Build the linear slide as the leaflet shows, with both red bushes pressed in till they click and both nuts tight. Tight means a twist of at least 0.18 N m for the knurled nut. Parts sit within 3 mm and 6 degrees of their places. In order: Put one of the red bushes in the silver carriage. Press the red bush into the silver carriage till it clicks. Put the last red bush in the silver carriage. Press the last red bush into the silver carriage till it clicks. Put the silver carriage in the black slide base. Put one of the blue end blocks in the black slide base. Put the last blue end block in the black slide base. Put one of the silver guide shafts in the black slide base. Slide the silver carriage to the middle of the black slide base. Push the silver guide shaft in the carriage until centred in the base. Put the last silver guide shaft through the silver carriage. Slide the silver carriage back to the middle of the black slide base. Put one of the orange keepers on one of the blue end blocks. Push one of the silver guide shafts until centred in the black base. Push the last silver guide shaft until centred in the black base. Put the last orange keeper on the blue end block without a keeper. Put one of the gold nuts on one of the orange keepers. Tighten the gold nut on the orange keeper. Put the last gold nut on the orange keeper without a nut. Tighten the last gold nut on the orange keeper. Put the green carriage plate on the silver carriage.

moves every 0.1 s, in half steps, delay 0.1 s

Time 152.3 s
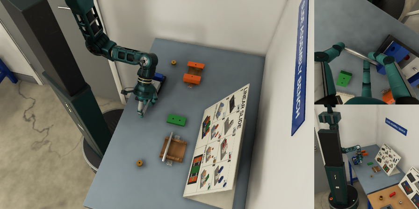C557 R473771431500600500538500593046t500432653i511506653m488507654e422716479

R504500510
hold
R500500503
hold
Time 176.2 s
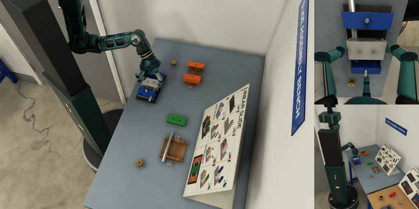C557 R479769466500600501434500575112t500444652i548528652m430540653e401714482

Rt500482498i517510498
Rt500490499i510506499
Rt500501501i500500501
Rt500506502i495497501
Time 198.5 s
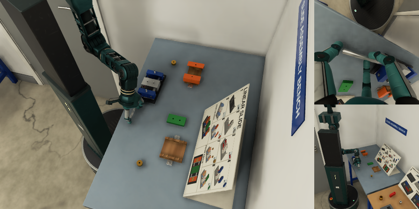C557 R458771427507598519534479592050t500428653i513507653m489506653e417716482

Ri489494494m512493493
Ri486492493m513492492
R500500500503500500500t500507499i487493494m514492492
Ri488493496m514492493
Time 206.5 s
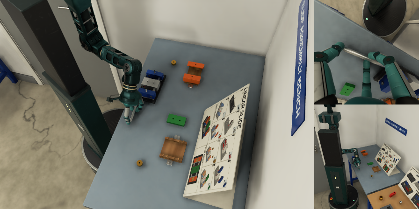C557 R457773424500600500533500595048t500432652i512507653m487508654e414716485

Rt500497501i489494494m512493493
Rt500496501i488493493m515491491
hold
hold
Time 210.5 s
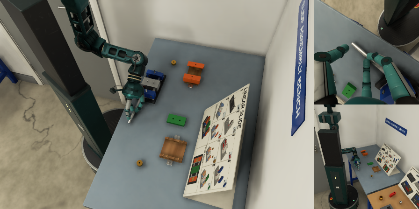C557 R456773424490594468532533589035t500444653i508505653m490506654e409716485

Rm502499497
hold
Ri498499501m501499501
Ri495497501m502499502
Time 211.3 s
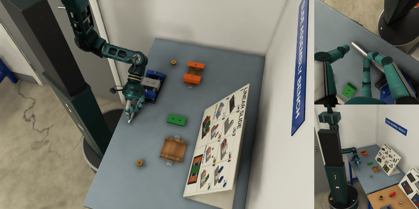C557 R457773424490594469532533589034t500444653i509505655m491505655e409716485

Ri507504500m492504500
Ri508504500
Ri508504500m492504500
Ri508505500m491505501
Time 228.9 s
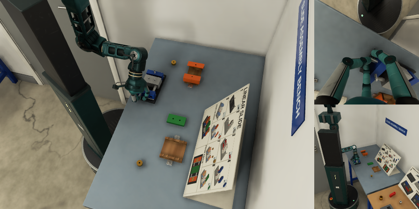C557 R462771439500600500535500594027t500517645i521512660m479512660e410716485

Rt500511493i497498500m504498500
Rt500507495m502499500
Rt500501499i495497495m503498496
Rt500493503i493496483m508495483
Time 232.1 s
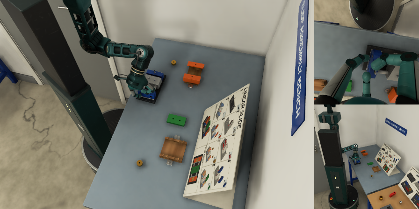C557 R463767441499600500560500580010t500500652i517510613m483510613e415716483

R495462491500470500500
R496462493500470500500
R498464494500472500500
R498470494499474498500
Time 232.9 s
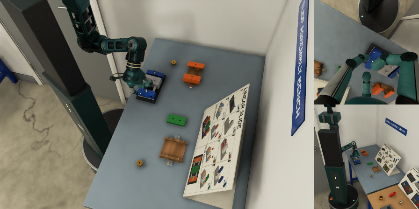C557 R462757439500600500535500594010t500500652i517510613m483510613e412716484

R501500502t500499500
Rt500488504i503502511m497502511
Rt500460509i518510531m482510531
Rt500438506i541524539m459524539
Rt500433497i550529528m450529528
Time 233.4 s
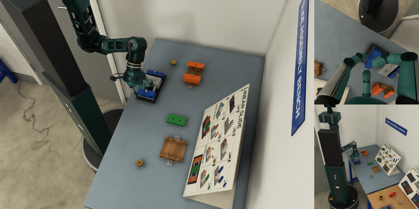C557 R462757439500600500535500594039t500476660i526515634m475515634e412716484

Ri536521511m464521511
Rt500475492i520512499m479512499
hold
hold
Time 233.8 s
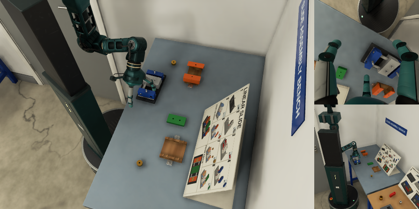C557 R462757439500600500535500594146t500418654i570541653m430541653e412716484

R507500515500486500500t500504499i499499499m502499499
R518500530500472500500t500509500i493496500m508495500
R523502538500464500500t500507500i491495500m506497500
R523502538500464500500i496498500m504497500
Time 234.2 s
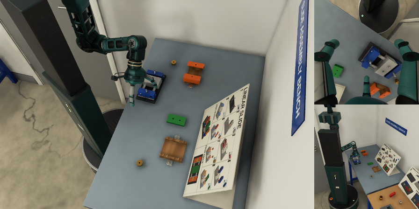C557 R464757442500600500526500596143t500421652i569540653m431540652e410716484

R523502538502462499500t500501500i497498500m503498500
R523500538502462499500t500501500
R523500538502464499500t500502500
R523502538502464499500t500501501i496498501m504498501
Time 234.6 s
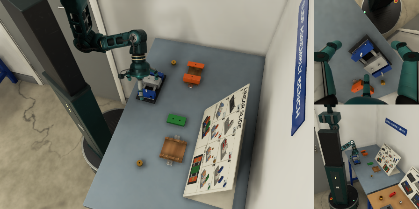C557 R469757451500600500496500600131t500425653i563537653m437537653e406715483

R523502538502464499500t500506502i490494502m510494502
R523502538500462500500t500501500i499499500m502499500
R523502538500462500500i503502499m497502499
R523504538502464499500
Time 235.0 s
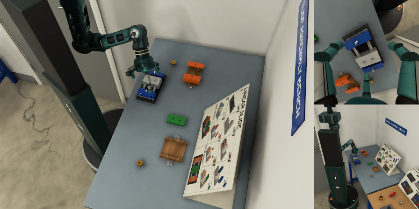C557 R474757459500600500470500595120t500429654i558534654m442533654e405715482

R523506538502464499500
R521506537502464499500
R522508534502466499500
R519508531502468499500
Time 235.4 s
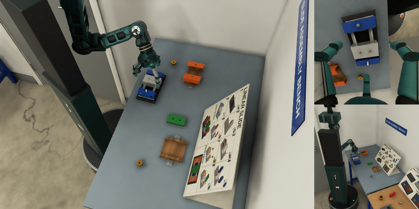C557 R479758467500600500446500584129t500427653i563536653m437536652e405715480

R513506521502480499500
hold
hold
hold
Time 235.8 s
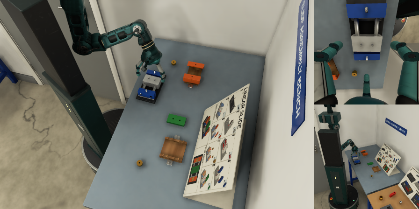C557 R481760471500600501437500577129t500427653i563536653m437536652e405715480

hold
Rt500502500i499499500m496503501
hold
Rm495503500
Rm497502500
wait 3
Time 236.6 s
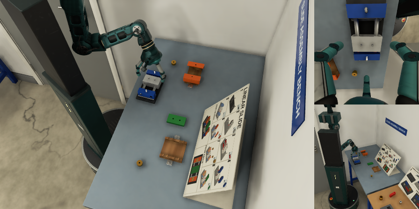C557 R481760471500600501437500578132t500429653i562536653m430540653e405715480

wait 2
R500520500
R500538500
R500546500500502500500
R502540499
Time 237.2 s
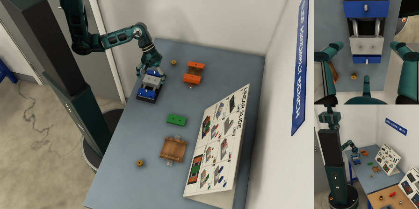C557 R481766471500600501437499578132t500429653i562536653m430540653e404715480

R502526499
hold
R500500500
hold
Rt500509500i492495500
Rt500513501i485492502
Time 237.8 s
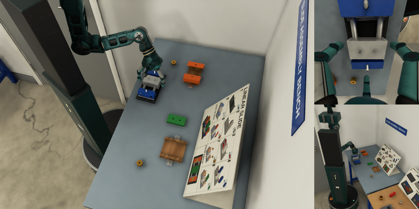C557 R481769471501600501438500578132t500429653i562536653m430540653e404715480

Rt500513501i486492501
Rt500510500i488493500
Rt500507499i492495499
Rt500506498i491495498
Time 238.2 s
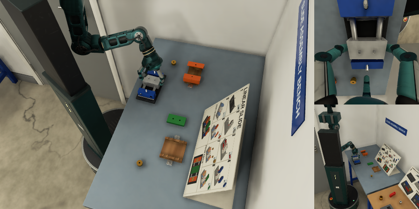C557 R481769471500600501438500578112t500444653i549528654m430540653e404715480

Ri489494499
Rt500507498i488493499
Rt500510498
Rt500513498
Rt500516498
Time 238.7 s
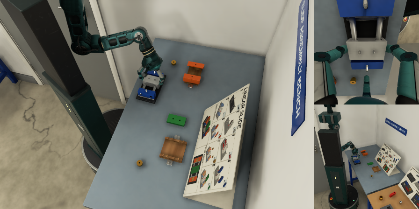C557 R481769471500600501438499578111t500445652i548528653m430540653e404715480

Rt500518497
hold
hold
hold
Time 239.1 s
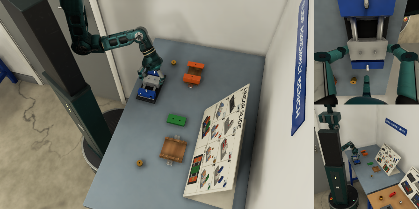C557 R481769471500600501438499578110t500448651i550529653m430540653e404715480

R497498500
R496496501
hold
Rt500498502
R497498500t500498503
Rt500499503
R496498490t500505502
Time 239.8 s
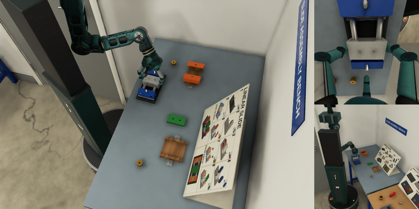C557 R481769471501600501437499578111t500443653i547527653m430540653e404715480

R494500471498502501500t500510500
R492500467498504501500
R496500480
hold
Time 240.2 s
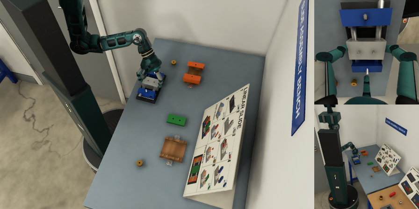C557 R479769466501600500439500579111t500445654i548528653m430540653e402715481

hold
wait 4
R503500500
hold
hold
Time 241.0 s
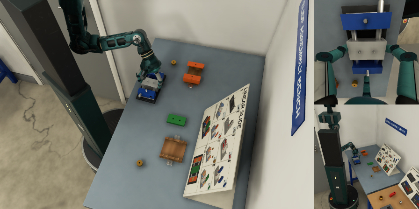C557 R480769466500600500439500579111t500445654i548528653m430540653e403715481

Rt500485498i510506500
Rt500478495i514508498
R502500499t500476495i518510497
Rt500493498i509505498
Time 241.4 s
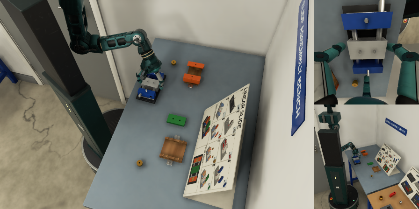C557 R480769466500600500439500579133t500426650i560535652m430540653e403715481

Rt500506502i499499501
Rt500511503i494496502
Rt500508502i494496501
hold
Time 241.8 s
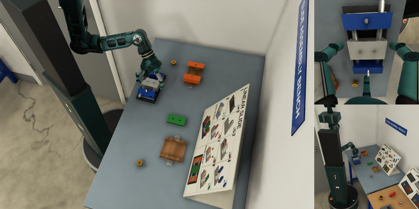C557 R480769466500600500439500579127t500433652i558534653m430540653e403715481

Rt500503500
hold
Rt500501500
Rt500499500
R500496500t500497500i498499500m501499500
R500474500t500503500i493496500m506496500
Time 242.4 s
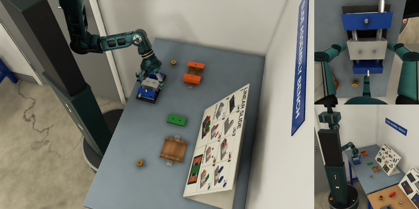C557 R480769466500600500439500579124t500435652i557533652m430540653e403715481

R504448502t500508500i489494500m509495500
R529436509500498500500i489494500m509495499
R555440518t500506500i491495500m509495499
R585458527500496500500i496497500m509495499
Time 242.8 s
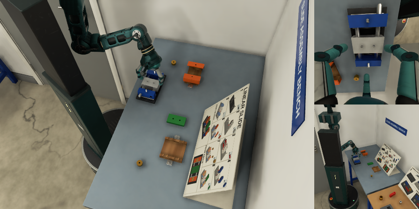C557 R483759467501600500438500579104t500442652i546527652m440535653e410716481

R601480534t500503500i497498500m510494500
R609494538500496500500t500505500m511494500
R609500538500496500500t500507500m511494500
R609504538500494500500t500499500i495497500m504498500
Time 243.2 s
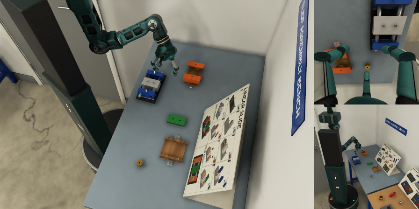C557 R504755474500600500436500577089t500446653i542525652m452528652e432715482

R607508537t500511499i483490497m516491498
R602514536500496500500t500503500i501500500m503498500
R593518531t500511499i492496499m512493499
R572520525500496497500t500498500i509505501m496503501
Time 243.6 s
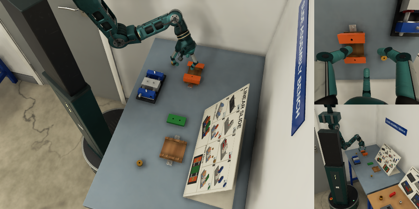C557 R526757482499600500434500575070t500453652i535520652m462522652e452709486

R550520518
R525512510
hold
R499500498500500500500
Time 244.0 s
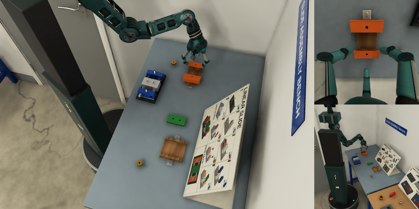C557 R535760485500600500433500574078t500452652i541524652m459524652e458706487

hold
hold
hold
R500520500
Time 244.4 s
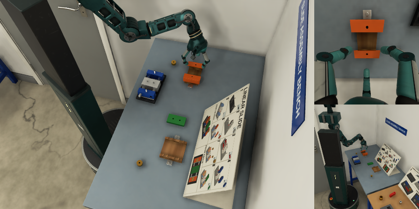C557 R535760485500600500433500574079t500452652i541524652m459524652e458706487

R500540500
R497548500
R500540500
R500524500
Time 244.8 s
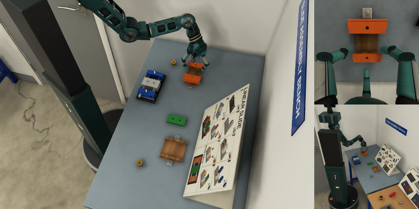C557 R535768485500600500433500574079t500452652i541524652m459524652e458706487

R500508500
hold
hold
Rt500517501i489494501m511494501
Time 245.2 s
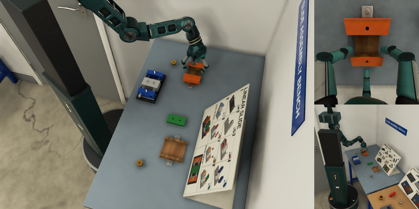C557 R535770485500600500433500574079t500452652i541524652m459524652e458706487

hold
Rt500517501i489494501m511493501
Rt500511499i488493499m512493499
Ri490494499m510494499
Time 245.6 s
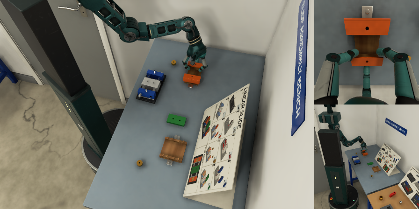C557 R535770485500600500433500574051t500470653i531518653m469518654e458706487

Rm507496499
Rt500501500m508495498
Rm511493497
Rm514492495
Rt500501500m515491495
Ri498499500m516491493
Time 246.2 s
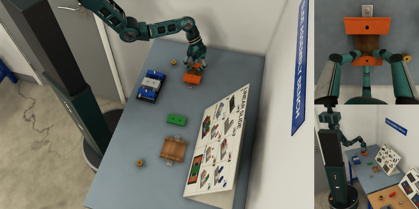C557 R535770485500600500433500574037t500474653i523513653m476514653e458706487

Rt500502499m516491493
R499498496t500503499i497498500m516491493
R499486496
R499472496
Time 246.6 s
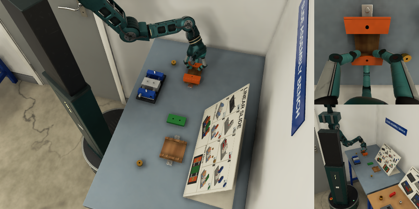C557 R535769485500600500433500574037t500474653i523513653m476514653e458706487

R497458497
R493450495
R471448491
R444454488500502500500t500501500i499499499m502499499
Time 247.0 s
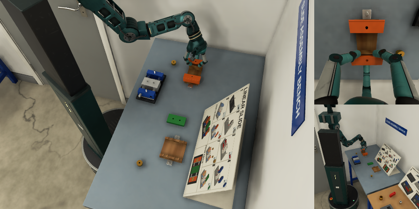C557 R533759484500600500433500574037t500474653i523513654m476514653e456708487

R419466483i498499497m504498498
R405478479503504500500t500502499m506497497
R397490478i498499496m509495496
R395496477501502502500t500503498i498499498m512493495
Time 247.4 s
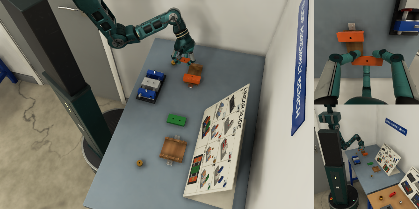C557 R514754480501600501435500576037t500474653i522513651m475514653e439714484

R395502477501502502500i497498500m514492495
R398506477501504502500
R404512480
R413516482500502503500
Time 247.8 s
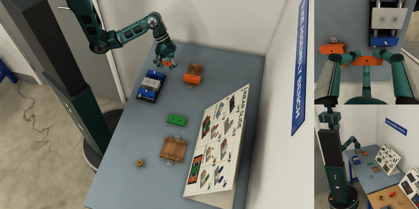C557 R493755475501600502436499577036t500474652i523513652m476514653e419716481

R432516485
R454514490500502500500
R476510494
hold
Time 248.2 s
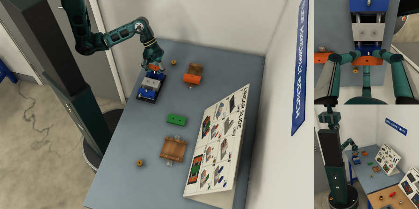C557 R482758473500600502437499578036t500474652i523513652m476514653e407715480

hold
hold
hold
hold
R501504502501500502500
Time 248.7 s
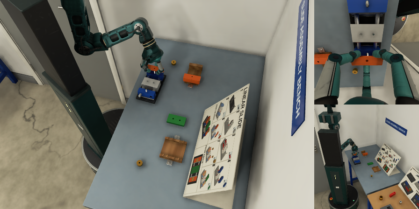C557 R482758473500600502437499578036t500474652i523513652m476514653e407715480

R501508502
R501512502503500500500
R500512500
R499510498
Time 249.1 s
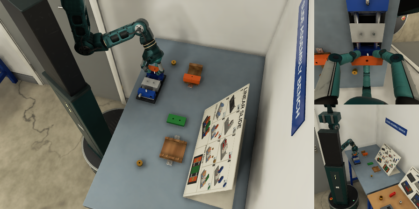C557 R483761473500600503437497578036t500474652i523513652m476514653e407716480

R499508498
R499506498
R499506498
hold
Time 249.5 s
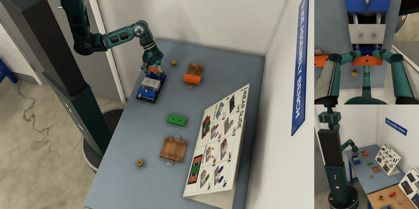C557 R482762473500600503437497578036t500474652i523513652m476514653e407715480

R501502502
Rt500500501i499499501m504498499
R500502503t500500502m505497499
Rt500501502i498499501m507496498
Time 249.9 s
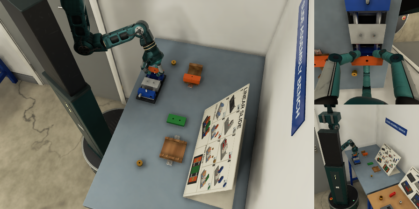C557 R482762473500600503437498578037t500474653i523513653m475514653e407715480

R498504501t500502501i497498500m509495497
Rt500503499m512493495
R500504500t500504498i496498498m513492495
hold
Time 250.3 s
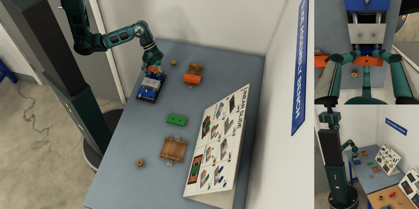C557 R482762473500600503437498578036t500474654i522513653m476514653e406715480

hold
Rt500501498i501500499m503498499
Rm504498499
Rt500501497i501500498m505497499
Rt500502498m508496498
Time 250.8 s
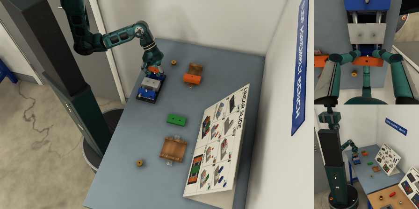C557 R482763473500600503437497578037t500474652i523513653m476514653e406715480

Rt500503499i499500499m510494497
Rt500503500i499499500m512493496
hold
R500494497
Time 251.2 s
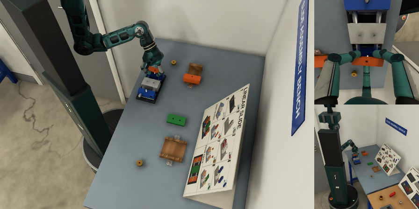C557 R482763473500600503437497578037t500474652i523513652m476514653e406715480

R500488497t500501501i499499501m502499499
R500482500i498499501m503498498
R500482500t500502502i497498502m505497498
Rt500503501m508495496
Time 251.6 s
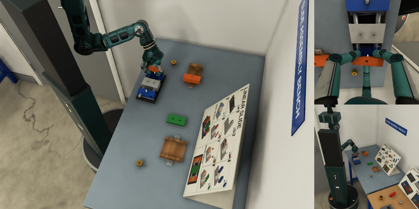C557 R482760473500600503437497578037t500474653i522513653m475514653e407715480

R500496500i497498500m510494496
Rt500504498i497499498m511494495
hold
hold
